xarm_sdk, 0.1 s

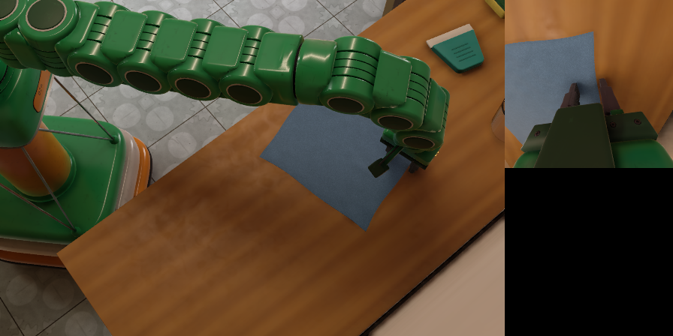R 927 -88 20, 6 10 -99, 86 -52 0, 40. Camera 726 -562 1073, -8 37 -92, 99 11 -4
arm.set_servo_cartesian([927.2, -87.7, 20.1, -179.8, -6.7, 58.9])
arm.set_gripper_position(362)

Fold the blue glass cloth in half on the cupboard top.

arm.set_servo_cartesian([927.9, -88.5, 15.7, -179.9, -6.9, 58.8])
